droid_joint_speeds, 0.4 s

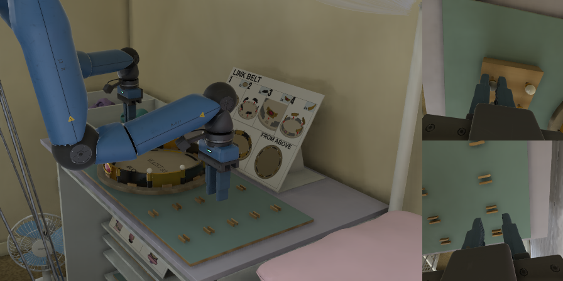R joints 11 2 107 0 -109 -11, 437 -286 112, 0 0 -100, 0 -100 0, 30. L joints 25 32 55 0 -87 -25, 570 440 60, 0 0 -100, 0 -100 0, 13. Torso joints 723. Base. Camera -214 -1191 648, 54 77 -34, 82 -57 2

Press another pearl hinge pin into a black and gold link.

[0.00, 0.00, 0.00, 0.00, 0.00, 0.00, 0.68, 0.00, -0.03, 0.25, 0.00, -0.21, 0.00, 1.00, 0.000, 0.000, 0.000, 0.000]
